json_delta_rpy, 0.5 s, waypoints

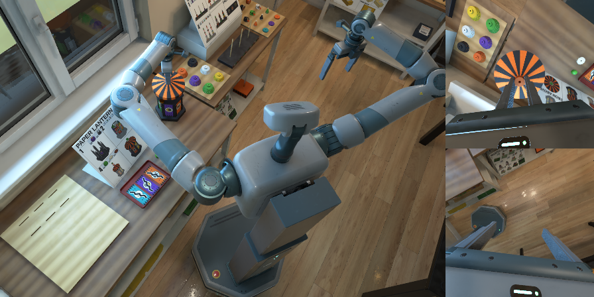R 360 -484 475, 0 0 -100, 0 -100 0, 128. L 744 150 267, 10 -3 -99, -95 29 -11, 27. Base. Camera -291 456 1490, 42 -28 -87, -41 -91 9

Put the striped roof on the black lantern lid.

{"right": {"position": {"x": 0.0, "y": 0.3, "z": 0.1}, "rotation": {"roll": -0.1, "pitch": -0.1, "yaw": 0.0}}, "left": {"position": {"x": 5.9, "y": -2.3, "z": -7.1}, "rotation": {"roll": 1.8, "pitch": 5.5, "yaw": 0.1}, "grip": 0.00}, "base": {"forward": 0.0, "left": -0.1, "turn_left": 0.0}}
